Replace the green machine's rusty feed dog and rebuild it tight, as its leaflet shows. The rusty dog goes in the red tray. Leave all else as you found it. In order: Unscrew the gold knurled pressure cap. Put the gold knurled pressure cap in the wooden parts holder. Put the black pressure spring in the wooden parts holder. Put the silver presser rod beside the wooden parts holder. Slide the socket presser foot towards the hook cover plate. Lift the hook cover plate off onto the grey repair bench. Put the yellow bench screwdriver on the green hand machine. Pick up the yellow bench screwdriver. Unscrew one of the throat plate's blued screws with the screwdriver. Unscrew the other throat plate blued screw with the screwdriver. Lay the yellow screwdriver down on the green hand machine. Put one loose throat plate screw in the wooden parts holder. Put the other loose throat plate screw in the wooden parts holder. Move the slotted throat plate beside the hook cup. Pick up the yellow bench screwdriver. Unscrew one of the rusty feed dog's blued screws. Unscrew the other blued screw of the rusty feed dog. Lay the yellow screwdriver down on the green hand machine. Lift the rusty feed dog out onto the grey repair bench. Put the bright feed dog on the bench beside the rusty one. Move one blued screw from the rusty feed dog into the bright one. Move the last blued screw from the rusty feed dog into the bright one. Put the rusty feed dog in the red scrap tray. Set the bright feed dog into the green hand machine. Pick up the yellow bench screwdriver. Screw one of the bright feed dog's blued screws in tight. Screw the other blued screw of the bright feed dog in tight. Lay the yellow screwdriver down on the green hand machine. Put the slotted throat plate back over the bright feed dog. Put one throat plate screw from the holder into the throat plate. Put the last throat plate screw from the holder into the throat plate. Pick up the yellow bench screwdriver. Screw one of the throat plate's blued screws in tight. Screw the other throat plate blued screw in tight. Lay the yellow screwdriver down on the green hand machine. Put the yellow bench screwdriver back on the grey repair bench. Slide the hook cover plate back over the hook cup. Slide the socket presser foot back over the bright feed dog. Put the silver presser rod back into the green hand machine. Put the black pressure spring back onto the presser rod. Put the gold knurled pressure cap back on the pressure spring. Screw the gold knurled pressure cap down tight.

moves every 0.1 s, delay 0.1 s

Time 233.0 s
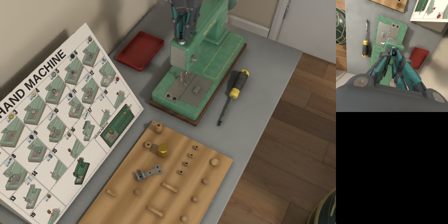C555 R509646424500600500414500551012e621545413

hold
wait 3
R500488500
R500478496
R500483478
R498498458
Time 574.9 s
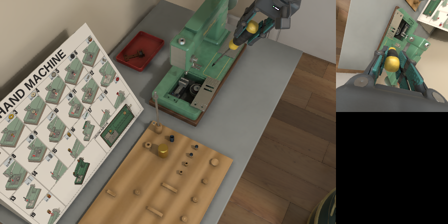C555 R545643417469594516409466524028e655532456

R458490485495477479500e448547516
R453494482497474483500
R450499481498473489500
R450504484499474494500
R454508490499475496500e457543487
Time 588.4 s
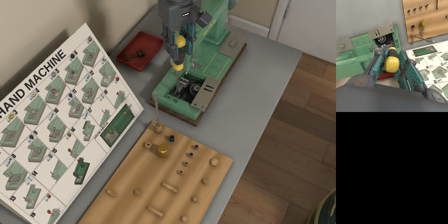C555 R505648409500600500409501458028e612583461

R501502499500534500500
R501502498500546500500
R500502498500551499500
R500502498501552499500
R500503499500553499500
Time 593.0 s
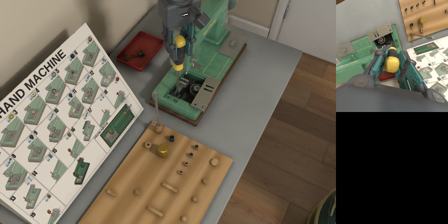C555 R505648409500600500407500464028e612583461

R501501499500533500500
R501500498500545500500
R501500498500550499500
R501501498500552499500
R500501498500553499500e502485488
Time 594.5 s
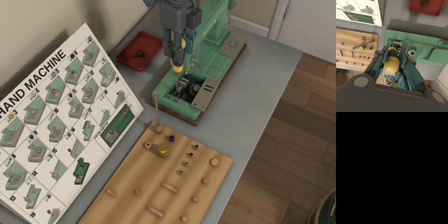C555 R505649408499600499570501571028e616562444

R501497500501520498500
R501495500501492499500e498506507
R500494499501467499500e496515518
R500496500500451500500e496516519
R500499499500445500500
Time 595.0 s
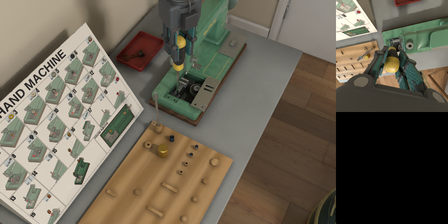C555 R505647408500600500574500567028e616564446

R500499500500446500500
R501499500500446500500
R501500501499447500500
R500500501499447501500
R500500500500448501500
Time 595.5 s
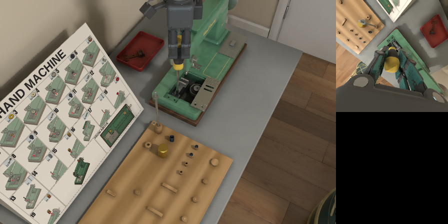C555 R505647408501600500490500599028e614572453

R500499500500449500500e498511508
R500500500500449500500
R500499500500448500500
R500500501500448500500
R500500501500449500500
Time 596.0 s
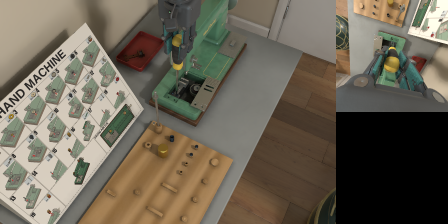C555 R505647408500600500407500536028e613580460

R499500500500449500500e499509504
R499500500500456500500e500502500
R500499500500466501500
R500499500500477501500
R500499500500487500500
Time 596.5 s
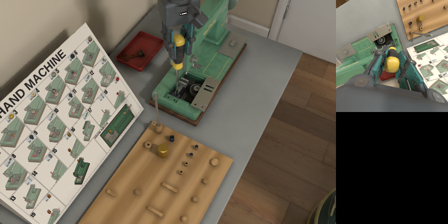C555 R505647409500600500410500457028e612583461

R500500500500494499500
R500500499500498500500
hold
hold
R501501500500501500500
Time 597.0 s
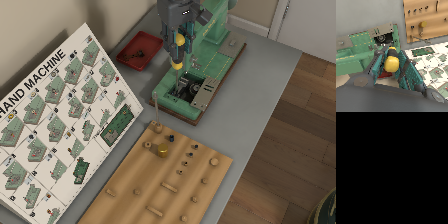C555 R504647409500600500414500449028e612584461

R501503500
R501503500500501500500
R501502500500502500500
R501502499500510500500
R501502499500521500500e501491495
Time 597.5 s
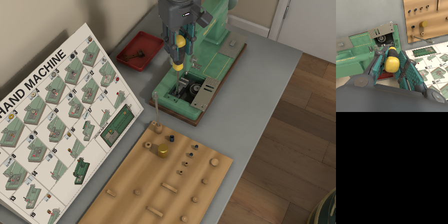C555 R505648409500600500412500453028e612584462

R501501499500535499500e502485491
R501500499500546499500
R501501498501551499500
R501501498501552499500
R500501499500552499500e502485487
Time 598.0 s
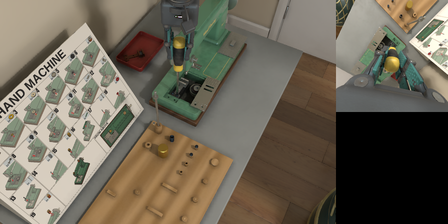C555 R505649408500600500405500530028e614576457

R500501499500552499500
R500501499500553499500
R500501499500552499500
R499501499500552499500
R499501499501554499500
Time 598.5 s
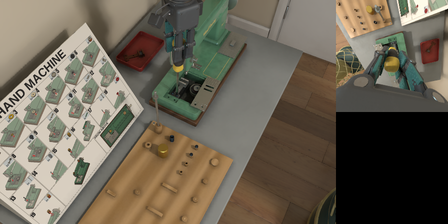C555 R505649408500600499475501597028e615569451

R500501499501554499500e501484481
R500501500500554499500
R500501500500555499500
R500501500501555499500e502484477
R501501500501552498500
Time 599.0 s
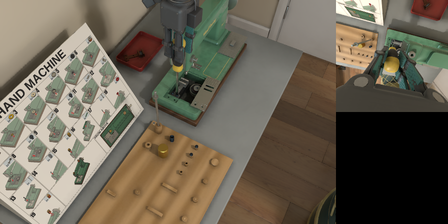C555 R505649408499600498572502570028e616560441

R501499500501530498500
R501496500501503498500e498503502
R500494500501476499500e496517522
R500495499500456500500e495522526
R499498499500447500500
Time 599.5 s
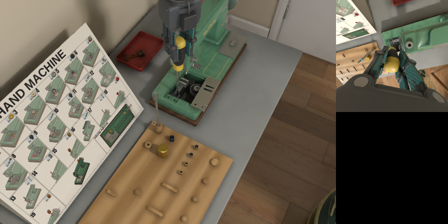C555 R505647408500600500579500561027e616564445

R500499499500446500500
R501499499500446500500
R501499501499446501500
R501500501499447501500
R500500500500448500500e498512510
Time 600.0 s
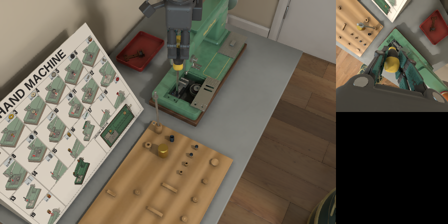C555 R505647408500600500487500599027e614573455

R500500501501449500500
R500499500500448500500
R500500501500448500500
R499500501500449501500
R500500500500448500500
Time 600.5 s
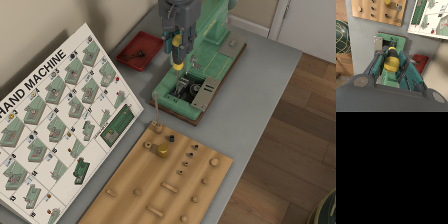C555 R505647408500600500410500543027e613580459

R500499500500448500500
R500500500500454500500e499504502
R500500500500462500500
R500498499500472500500
R499499500500483500500e500501500
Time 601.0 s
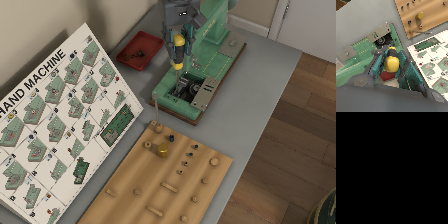C555 R505647408500600501408500460027e612584461

R499500501500491500500
hold
R501500499
hold
hold
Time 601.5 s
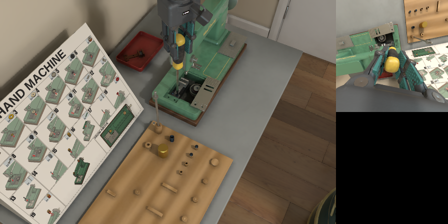C555 R505647409500600501414501449027e612584461

R500500500500503500500
R500502500500505500500
R500503500500504500500
R501503500500503500500
R501502499500510500500
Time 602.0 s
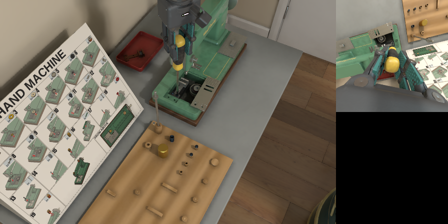C555 R505648409500600501411501454027e612584461

R501502499500520500500
R501502499500534500500
R501502499500546499500
R501502499500551499500
R501502498500552499500
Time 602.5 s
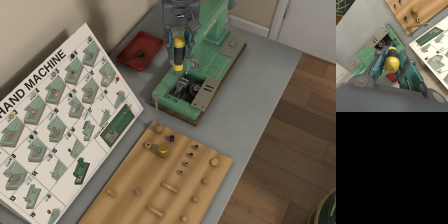C555 R505648409500600500401500513027e613579459

R501503498500552499500e502485489
R500503498500552499500
R500503498500553499500
R500503498500552499500
R500503499500552499500
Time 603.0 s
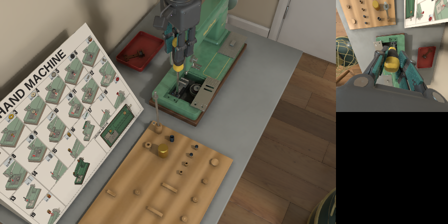C555 R505648408500600500458500591027e614571454

R499503499500553499500
R499503500500554499500e502485483
R500503500500554499500
R500503500501555499500
R500503500501555499500
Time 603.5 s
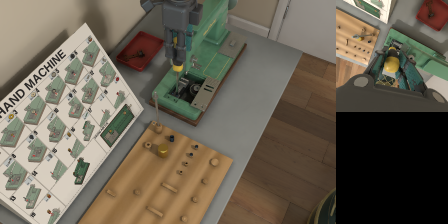C555 R505648408499600498556502583027e616564446

R501503500501552498500
R501500500501530498500
R501498500501503499500
R500496499501476499500e498504503
R500495498501456500500e497509509
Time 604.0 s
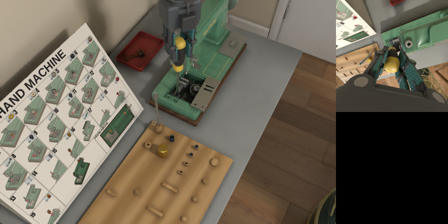C555 R505648408500600499589501546027e616561442

R500497498500447500500e497513516
R500500500500446500500
R500500501499446500500
R501500500499446500500
R501499500500447501500e499513513
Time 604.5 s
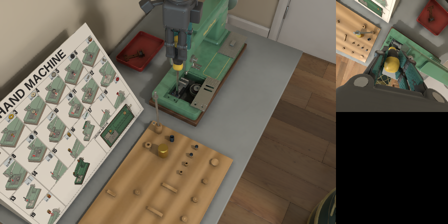C555 R505647408501600500508500600027e615569451

R500500501500448501500
R500500501500449500500
R500500501500449500500
R500500501500449500500e498512509
R500500500500448500500
